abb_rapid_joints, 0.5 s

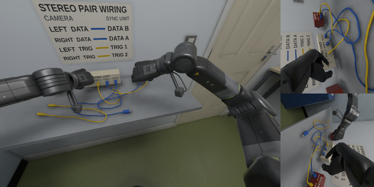R joints 82 49 -51 117 -103 66 139, 515 -123 133, 71 0 -71, 0 100 0, 10, tips 15 29 124, 15 65 125, 6 44 74, -10 40 66, -22 39 60. L joints 111 42 -100 110 45 -58 10, 600 149 86, 65 42 -64, -54 84 1, 11, tips 15 -28 124, 15 -65 125, 6 -43 74, -10 -40 66, -21 -39 60. Torso joints 231. Base. Camera 128 -22 397, 73 -20 -65, -24 -97 2
T_ROB_R: MoveAbsJ [81.6,49.0,-51.2,117.1,-102.7,66.0,139.4], vmax, fine, tool0;
T_ROB_R: g_MoveTo 10.4;
T_ROB_R: Set_thumb [15.4,28.8,124.3];
T_ROB_R: Set_index [15.4,65.0,125.4];
T_ROB_R: Set_middle [6.1,43.6,73.8];
T_ROB_R: Set_ring [-10.0,40.3,65.8];
T_ROB_R: Set_little [-21.5,38.8,59.6];
T_ROB_L: MoveAbsJ [110.9,42.5,-100.5,110.2,44.8,-58.1,9.9], vmax, fine, tool0;
T_ROB_L: g_MoveTo 11.3;
T_ROB_L: Set_thumb [15.0,-28.1,124.0];
T_ROB_L: Set_index [15.4,-65.4,125.1];
T_ROB_L: Set_middle [6.4,-43.4,73.6];
T_ROB_L: Set_ring [-9.8,-40.4,65.9];
T_ROB_L: Set_little [-21.4,-38.8,59.6];
Set_torso [231.2];
Set_base [0.0,0.0,0.0];

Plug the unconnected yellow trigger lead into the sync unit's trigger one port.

T_ROB_R: g_MoveTo 10.0;
T_ROB_R: Set_thumb [15.5,28.9,124.3];
T_ROB_R: Set_index [15.3,64.7,125.3];
T_ROB_R: Set_middle [6.0,43.8,73.9];
T_ROB_R: Set_ring [-10.0,40.2,65.5];
T_ROB_R: Set_little [-21.3,38.7,59.7];
T_ROB_L: MoveAbsJ [110.1,42.8,-101.1,112.3,38.8,-78.7,24.2], vmax, fine, tool0;
T_ROB_L: g_MoveTo 10.7;
T_ROB_L: Set_thumb [15.6,-28.1,124.0];
T_ROB_L: Set_index [14.9,-65.2,125.0];
T_ROB_L: Set_middle [6.4,-43.5,73.8];
T_ROB_L: Set_ring [-9.8,-40.4,65.7];
T_ROB_L: Set_little [-21.0,-39.0,59.4];
Set_base [-0.1,0.0,0.0];
